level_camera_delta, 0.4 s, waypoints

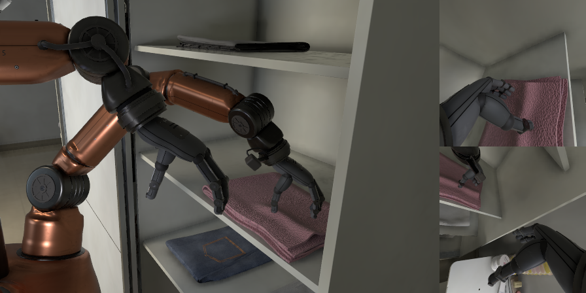R -40 210 430, 0 100 0, 98 0 -19, 81, tips 13 -10 103, 18 89 104, 3 90 105, -11 90 102. L 165 334 633, -3 100 2, -99 -3 12, 67, tips 13 0 104, 17 -79 105, 3 -79 105, -10 -79 102. Camera 1373, 1 30 95, 100 -3 0

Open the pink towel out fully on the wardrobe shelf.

R500500500 L515507470498553502499t500500500i500500500m500500500r500500500
